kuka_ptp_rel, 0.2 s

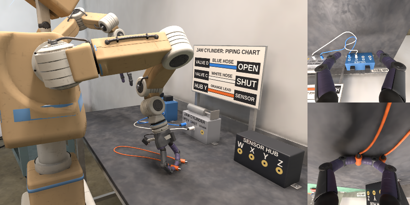R joints 103 11 -132 113 -70 -14 156, 370 -269 -1, 21 -33 -92, 84 54 0, 10, tips 0 -14 129, 0 13 130. L joints 137 34 -118 113 -72 22 75, 409 263 230, 21 0 -98, 0 100 0, 92, tips 0 54 146, 0 -54 147. Torso joints 480. Base. Camera -38 -859 426, 46 85 -25, 88 -48 1

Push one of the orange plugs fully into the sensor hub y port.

R: PTP_REL {A1 0.45, A2 0.13, A3 0.25, A4 0.51, A5 -0.28, A6 0.29, A7 0.23}
R: GRIP(0.0)
R: SET_thumb({thumb_x 0.0, thumb_y 6.4, thumb_z -4.0})
R: SET_index({index_x 0.0, index_y -9.3, index_z -6.0})
L: GRIP(92.4)
